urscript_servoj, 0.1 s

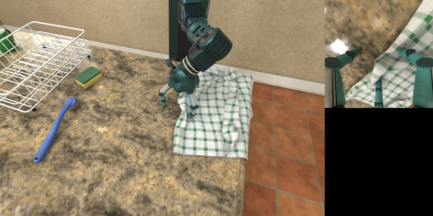R joints -25 49 59 -44 -107 -98, 596 158 17, 1 -3 -100, -34 94 -3, 108, tips 0 -62 153, 54 31 152, -54 31 152. Torso joints 675. Camera 988 247 498, -57 -24 -79, -34 94 -4
servoj([-0.4400, 0.8614, 1.0220, -0.7619, -1.8628, -1.7156])
rq_move(69)
set_thumb([0.000, -0.062, 0.153])
set_index([0.054, 0.031, 0.152])
set_middle([-0.054, 0.031, 0.152])
set_torso([0.675])

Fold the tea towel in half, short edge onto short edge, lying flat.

servoj([-0.4387, 0.8571, 1.0228, -0.7642, -1.8595, -1.7160])
rq_move(54)
set_thumb([0.000, -0.066, 0.153])
set_index([0.060, 0.035, 0.152])
set_middle([-0.060, 0.035, 0.152])
